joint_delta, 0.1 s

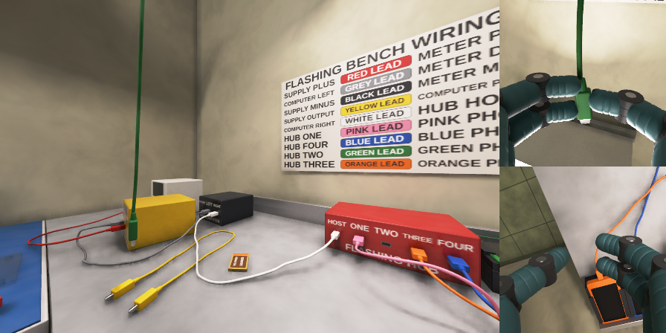R joints 111 108 -67 114 113 -100 -35, 393 -389 217, -1 0 -100, 32 95 0, 23, tips 0 -20 146, 12 19 147, -12 19 147. L joints 104 120 11 116 -65 75 131, 261 257 642, 92 -39 -4, 39 92 0, 6, tips 0 13 129, 12 -10 130, -12 -11 131. Torso joints 406. Base. Head 36 0. Camera 172 53 187, 81 59 0, 59 -81 0

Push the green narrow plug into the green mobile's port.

R500500500500500500500501t500500500i500500500m500500500 L466516521527526446519494t500494496i500505498m500506497 B500500500 E500500
